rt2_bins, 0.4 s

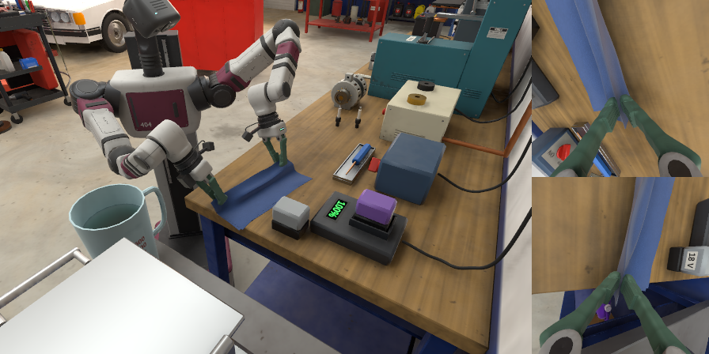R 491 164 920, 12 49 -86, 75 53 40, 3. L 350 365 919, 33 22 -92, -75 -53 -40, 2. Camera 1132 157 1453, -79 16 -59, 20 98 0

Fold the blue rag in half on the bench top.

0 122 123 119 134 130 129 241 122 124 119 131 124 128 255
